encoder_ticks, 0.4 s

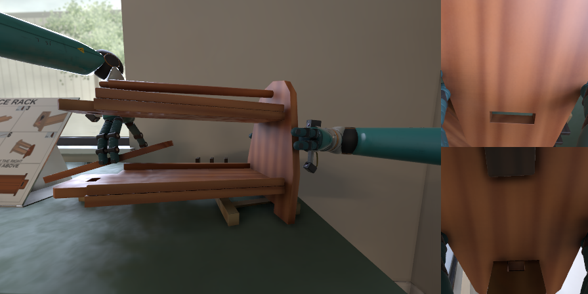R joints 54 68 -21 91 -19 73 1, 489 -175 151, -12 99 5, -99 -12 0, 126, tips 0 -80 143, 12 83 141, -12 77 144. L joints 118 62 -77 76 -73 85 33, 613 172 104, -2 -20 -98, 99 -15 1, 126, tips 0 79 142, 12 -81 142, -12 -77 144. Torso joints 327. Base. Head -9 6. Camera 179 -13 162, 98 -15 -10, -15 -99 0
2665,2822,1804,3079,1830,2882,2054,126,0,-80,143,12,83,141,-12,77,144,3396,2750,1173,2918,1216,3018,2418,126,0,79,142,12,-81,142,-12,-77,144,327,0,0,2048,1950,2113

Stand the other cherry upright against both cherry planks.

2662,2819,1802,3066,1827,2892,2049,126,0,-51,151,12,67,147,-12,48,152,3385,2775,1228,2862,1302,3030,2364,126,0,53,150,12,-61,148,-12,-52,151,327,0,0,2048,1950,2113
